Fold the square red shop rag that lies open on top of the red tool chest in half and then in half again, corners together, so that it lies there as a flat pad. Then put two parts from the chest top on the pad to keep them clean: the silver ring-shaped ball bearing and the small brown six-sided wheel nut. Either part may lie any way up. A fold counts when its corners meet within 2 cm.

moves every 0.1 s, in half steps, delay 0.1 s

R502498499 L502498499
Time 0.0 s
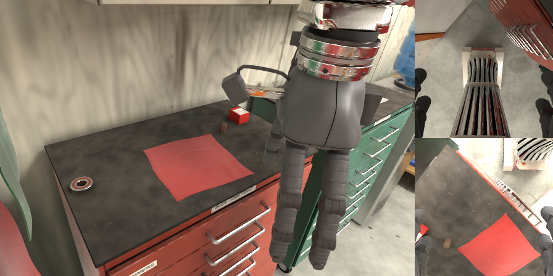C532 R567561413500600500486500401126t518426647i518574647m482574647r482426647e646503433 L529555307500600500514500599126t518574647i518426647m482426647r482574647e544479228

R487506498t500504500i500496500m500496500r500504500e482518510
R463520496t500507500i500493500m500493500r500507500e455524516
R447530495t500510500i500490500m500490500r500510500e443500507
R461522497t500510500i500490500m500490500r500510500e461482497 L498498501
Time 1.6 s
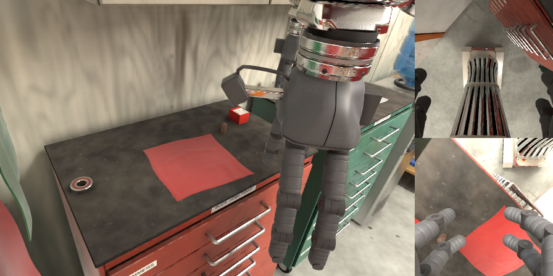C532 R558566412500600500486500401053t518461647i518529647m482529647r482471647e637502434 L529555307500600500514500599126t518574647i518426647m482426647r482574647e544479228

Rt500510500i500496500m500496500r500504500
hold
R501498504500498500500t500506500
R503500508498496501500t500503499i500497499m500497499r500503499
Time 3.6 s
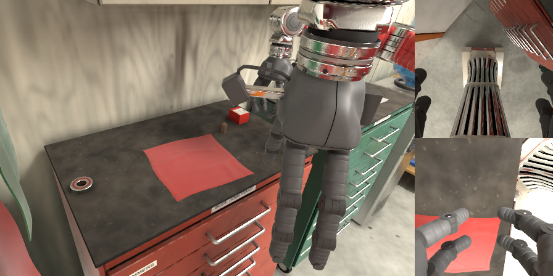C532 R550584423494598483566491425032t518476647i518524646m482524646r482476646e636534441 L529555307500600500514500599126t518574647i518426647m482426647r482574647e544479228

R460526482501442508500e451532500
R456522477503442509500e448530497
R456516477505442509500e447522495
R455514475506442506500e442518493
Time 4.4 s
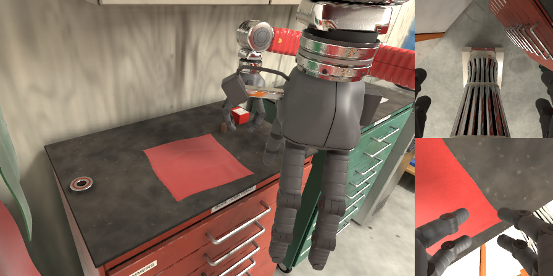C532 R531592414499599486600501499032t518476647i518524646m482524646r482476646e613544439 L529555307500600500514500599126t518574647i518426647m482426647r482574647e544479228

R466492482510456505500e458496489
R469490483510458503500e460492489
R472490487511464502500e467488490
R475488490511468502500e471486491
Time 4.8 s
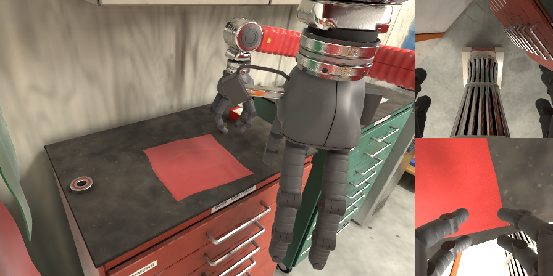C532 R524591411500600493595502531032t518476647i518524646m482524646r482476646e604543437 L529555307500600500514500599126t518574647i518426647m482426647r482574647e544479228

R480488492509474501500e474486492
R485490495506480500500
R490492495504484501500
R492492496503490501500
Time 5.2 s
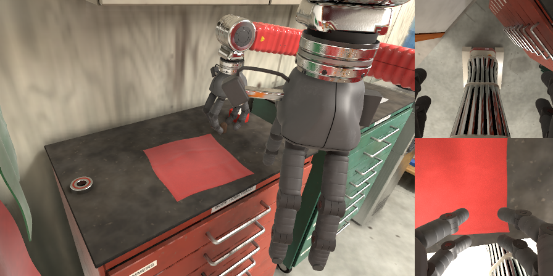C532 R520589410500600499588500548032t518476647i518524646m482524646r482476646e598540435 L529555307500600500514500599126t518574647i518426647m482426647r482574647e544480228

hold
hold
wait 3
R504498501
hold
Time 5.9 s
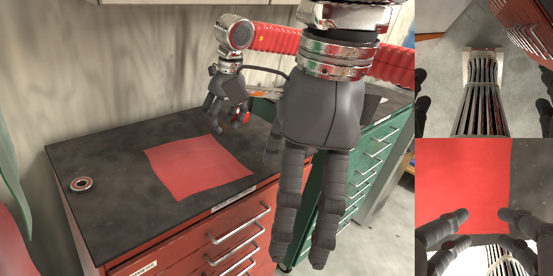C532 R519589409500600500586500550032t518476647i518524646m482524646r482476646e597540434 L529555307500600500514500599126t518574647i518426647m482426647r482574647e544480228

hold
R502496499
hold
R506500498
R522512490
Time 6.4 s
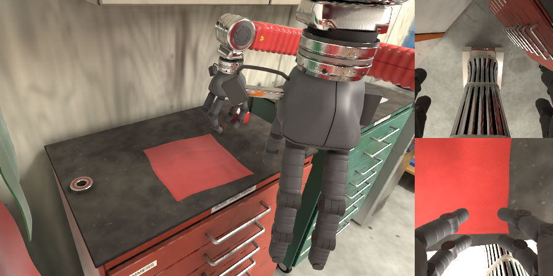C532 R519589409500600500586500550032t518476647i518524646m482524646r482476646e597540434 L529555307500600500514500599126t518574647i518426647m482426647r482574647e544480228

R539526484
R548534481
R550536480
R550536480
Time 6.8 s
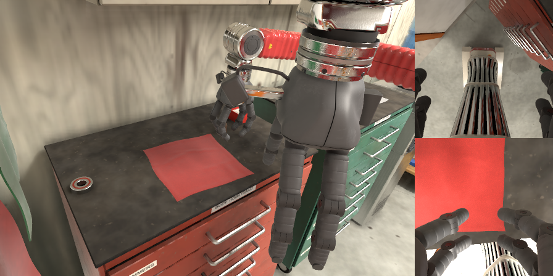C532 R526594407500600500586500550032t518476647i518524646m482524646r482476646e602542436 L529555307500600500514500599126t518574647i518426647m482426647r482574647e544480228

R546534482
R531520487
hold
hold
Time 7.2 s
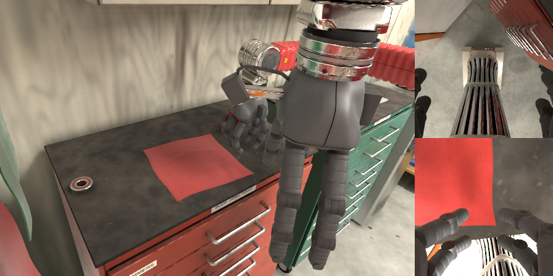C532 R534601403500600500587500550032t518476647i518524646m482524646r482476646e609543438 L529555307500600500514500599126t518574647i518426647m482426647r482574647e544480228

hold
hold
R502520495
R500544489
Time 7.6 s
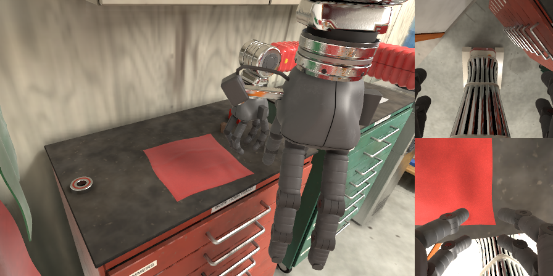C532 R534601403500600500587500550032t518476647i518524646m482524646r482476646e609543438 L529555307500600500514500599126t518574647i518426647m482426647r482574647e544480228

R498556484e490514495
R499552485e490512495
R500540489e492508496
R502530493
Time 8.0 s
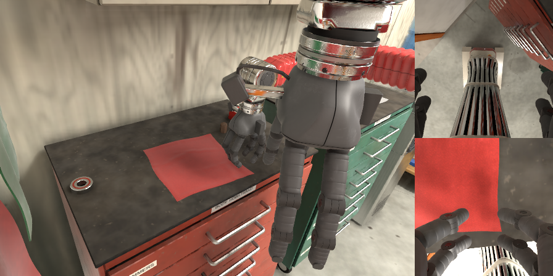C532 R534611400500600500586500550032t518476647i518524646m482524646r482476646e607545437 L529555307500600500514500599126t518574647i518426647m482426647r482574647e544479228

R501518497
R502514499
R502512499
R502512499
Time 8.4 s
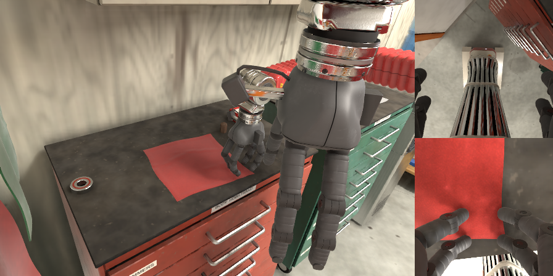C532 R534617399500600500587500550032t518476647i518524646m482524646r482476646e607547437 L529555307500600500514500599126t518574647i518426647m482426647r482574647e544479228

hold
R502504499
hold
Ri500501501m500501501r500499501
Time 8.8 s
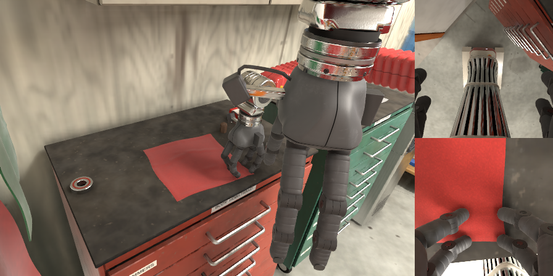C532 R534618399500600500587500550032t518476647i518524646m482523646r482477646e606547437 L529555307500600500514500599126t518574647i518426647m482426647r482574647e544479228

Rt500502500i500499501m500499501r500501501
R500504500i500499500m500499500r500501500
R497506497t500511497i500486496m500486496r500514496
R494506496t500521492i500472488m500472488r500528488
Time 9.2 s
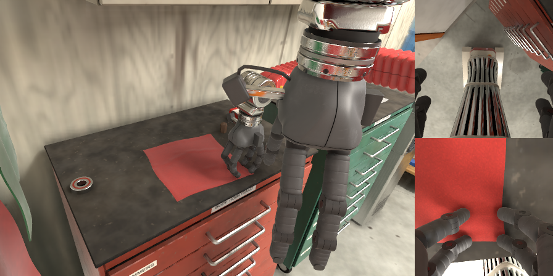C532 R534618399500600500587500550030t518477647i518523647m482523647r482477647e606547437 L529555307500600500514500599126t518574647i518426647m482426647r482574647e544479228

R495504498t500528487i500462480m500462480r500537480
R495500498t500522489i500470483m500470483r500530483
R496498495t500518491i500475487m500474486r500526486
R496498495
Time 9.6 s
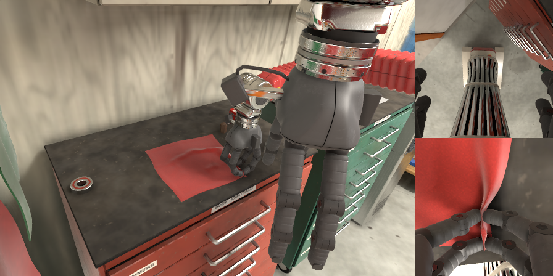C532 R532619399500600500587500550000t518491642i518506641m482508641r482492641e605548436 L529555307500600500514500599126t518574647i518426647m482426647r482574647e544479228

R494498496t500519490i500475486m500473485r500527485
R495498498t500520490i500474485m500472484
R497498497t500520489r500528483
Rt500521489i500473484m500471483
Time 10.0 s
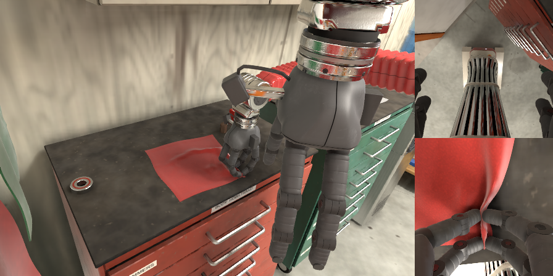C532 R531619398500600500586500550000t518491643i518506642m482508643r482493642e603548436 L529555307500600500514500599126t518574647i518426647m482426647r482574647e544479228

R500494500
R497470497
R492442494i500472483m500471482r500529482
R481428488t500522488
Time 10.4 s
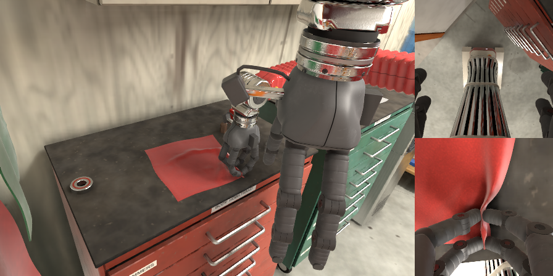C532 R531617397500600500587500550000t518491644i518506642m482507643r482492643e603548436 L529555307500600500514500599126t518574647i518426647m482426647r482574647e544479228

R473430482r500530482
R462436475
R455444469
R448454465i500471482m500470481
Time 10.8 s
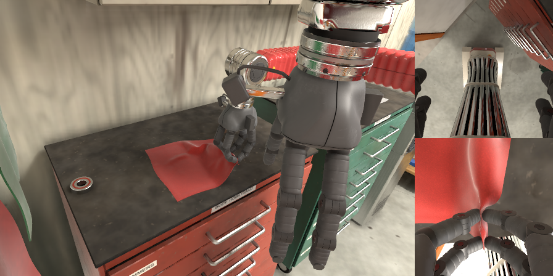C532 R525602394500600500587500550000t518491644i518506643m482507643r482493643e597545434 L529555307500600500514500599126t518574647i518426647m482426647r482574647e544479228

R446460466r500530481
R467478478
R488490489t500523487
hold
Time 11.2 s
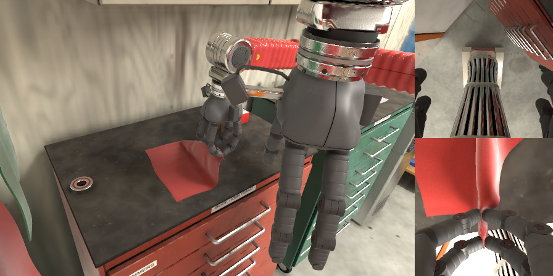C532 R515595388500600500586500550000t518491644i518506643m482507643r482493643e586544429 L529555307500600500514500599126t518574647i518426647m482426647r482574647e544479228

hold
hold
hold
hold
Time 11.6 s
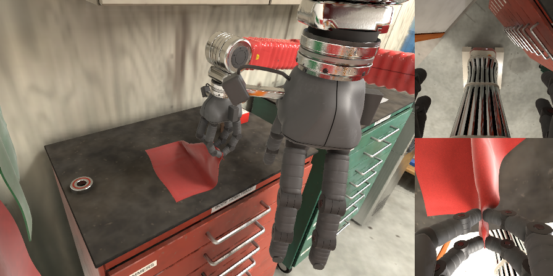C532 R515595387500600500587500550000t518491645i518506643m482507643r482493643e586544428 L529555307500600500514500599126t518574647i518426647m482426647r482574647e544479228

hold
hold
hold
R470494481
R439492460e434494457
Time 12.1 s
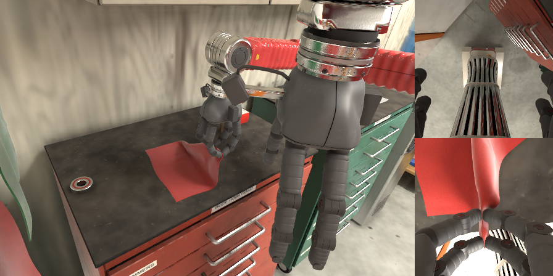C532 R515595387500600500586500550000t518491645i518506643m482507643r482493643e586544428 L529555307500600500514500599126t518574647i518426647m482426647r482574647e544479228

R425500450
R428512453
R436526457
R444538462
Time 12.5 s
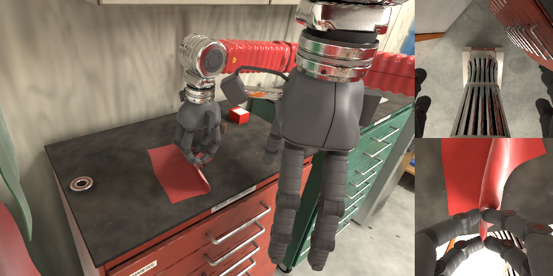C532 R500596378501600500586500550000t518491645i518506643m482507643r482493643e572544419 L528555307500600500514500599126t518574647i518426647m482426647r482574647e544479228

R450552467
R458562472
R473572482
R486568490t500522487
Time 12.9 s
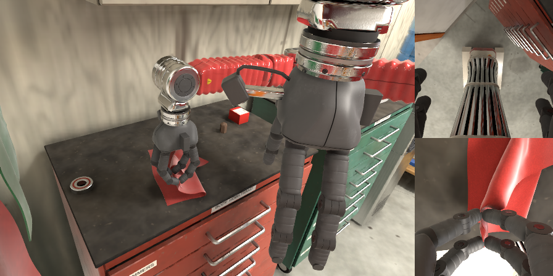C532 R489607371501600500586499550000t518491645i518506643m482507643r482493643e563548408 L529555307500600500514500599126t518574647i518426647m482426647r482574647e544479228

R496542495t500514492i500481489m500479489r500520489
R501514497t500498499i500501499m500500499r500500499
Rt500486502i500516503m500515503r500485503
Rt500484502i500519504m500518503r500482503
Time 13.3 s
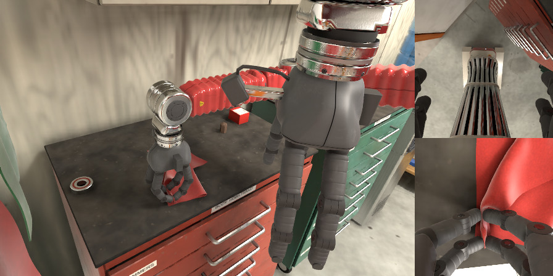C532 R487617370500600500586500550000t518491645i518506643m482508644r482492643e561553405 L529555307500600500514500599126t518574647i518426647m482426647r482574647e544479228

Rt500486502i500518504m500518503r500482503
R500496500t500495500i500508501m500508501r500492501
Ri500502500m500502500r500498500
R502494499t500501500m500499500r500501500
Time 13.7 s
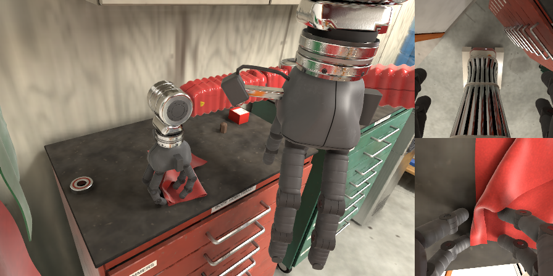C532 R487617370500600500587500550034t518475646i518525647m482525647r482475646e561553405 L529555307500600500514500599126t518574647i518426647m482426647r482574647e544479228

R502482499
R502468499
R503450501
R505440507500504500500
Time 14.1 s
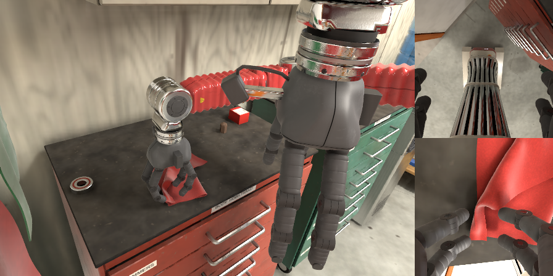C532 R487614370500600500586500550033t518476646i518524646m482524646r482476646e561551406 L529555307500600500514500599126t518574647i518426647m482426647r482574647e544479228

R514446533500526500500
R523464564500554500500
R531478587500572500500
R533486592500576500500
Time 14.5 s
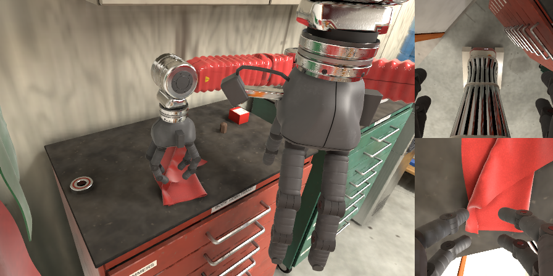C532 R489604377500600500595500532033t518476646i518524646m482524646r482476646e565547411 L529555307500600500514500599126t518574647i518426647m482426647r482574647e544479228

R535488594499578498500
R534488592499578498500
R533488594500578500500
R533490592502574499500
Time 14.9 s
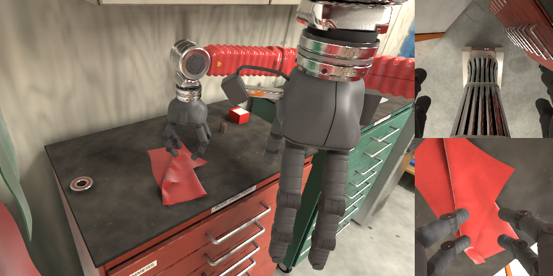C532 R496601396500600500597500477033t518476646i518524646m482524646r482476646e575546421 L529555307500600500514500599126t518574647i518426647m482426647r482574647e544479228

R521492558500548500500
hold
R500496500
hold
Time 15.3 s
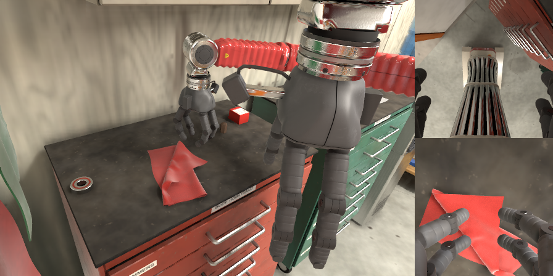C532 R500600409500600499583500444033t518476646i518524646m482524646r482476646e581546425 L529555307500600500514500599126t518574647i518426647m482426647r482574647e544479228

R502502499502500499500
R504522499502506499500
R505542496500510500500
R505554496500514500500
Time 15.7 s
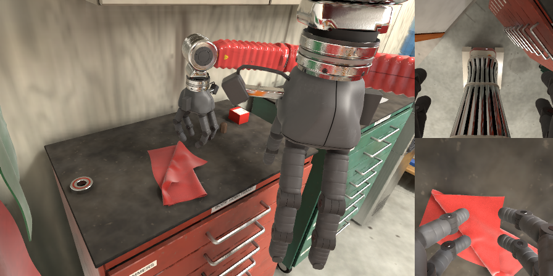C532 R500602409500600500582500443033t518476646i518524646m482524646r482476646e581547425 L529555307500600500514500599126t518574647i518426647m482426647r482574647e544479228

R506554498500514500500
R506542498500510500500
R504530499
R502520499
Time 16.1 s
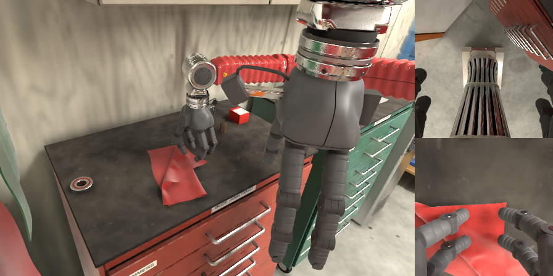C532 R501613409501600500576500436033t518476646i518524646m482524646r482476646e581551425 L529555307500600500514500599126t518574647i518426647m482426647r482574647e544479228

R502514499
R502512499
R502512499t500501500i500499500m500499500r500501500
R501508502
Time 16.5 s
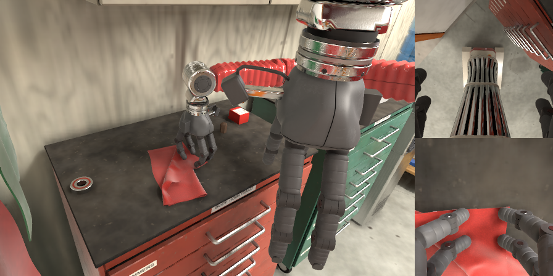C532 R501618409500600500576500435033t518476646i518524646m482524646r482476646e581553424 L529555307500600500514500599126t518574647i518426647m482426647r482574647e544479228

R499506503t500510497i500485495m500485495r500514496
R496506506t500520492i500471488m500471488r500528489
R496506506500500500500t500527487i500462480m500462480r500537481
R497500503t500521490i500471485m500471485r500529485
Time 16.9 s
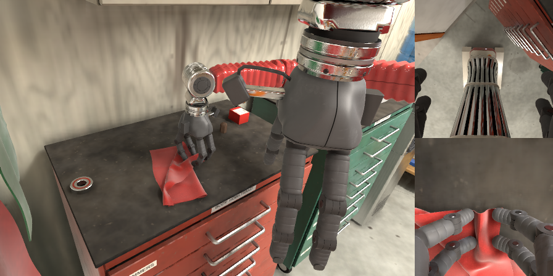C532 R500618409500600500576500435010t518486643i518512642m482512642r482488642e581553424 L529555307500600500514500599126t518574647i518426647m482426647r482574647e544479228

R497496503t500517493r500525487
R495496504t500517492i500478488m500475486
R495498504t500518491i500476487m500473485r500526485
R497498503t500519490i500475486m500472484r500527484
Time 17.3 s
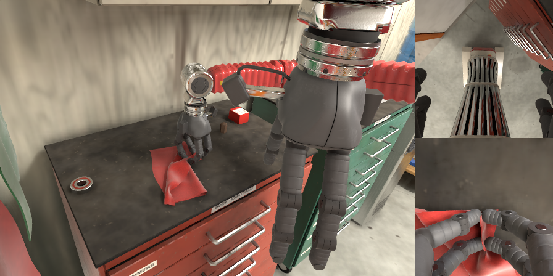C532 R499619410500600500576500435000t518491643i518506641m482508642r482493642e580553423 L529555307500600500514500599126t518574647i518426647m482426647r482574647e544479228

R498498505
Rt500520490i500475485
R500496500i500474484m500472483r500528483
R501480496500496500500t500520489r500529483
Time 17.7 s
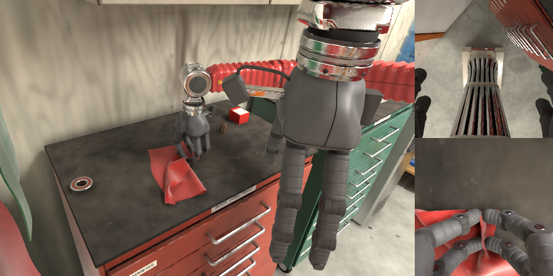C532 R498619411500600500576500435000t518491643i518505642m482507643r482492642e579553423 L529555307500600500514500599126t518574647i518426647m482426647r482574647e544479228

R498462494501490502500t500521489m500471483
R491450493503476503500i500473483m500471482
R485450493505464502500r500529482
R478456491505458502500t500521488i500472483m500470481r500530481
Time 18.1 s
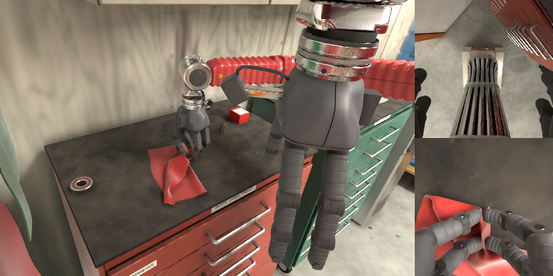C532 R497613410499600501581501442000t518492644i518506642m482507643r482492643e579551423 L529555307500600500514500599126t518574647i518426647m482426647r482574647e544479228

R470460494505456502500
R462464494505454502500
R463472496505460502500
R478482497503474503500
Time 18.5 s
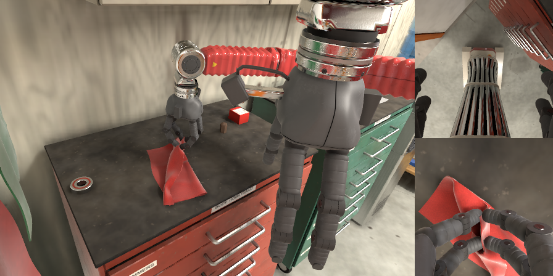C532 R491604409497600504596504471000t518492644i518506642m482507643r482493643e574547420 L529555307500600500514500599126t518574647i518426647m482426647r482574647e544479228

R493492498
hold
hold
hold
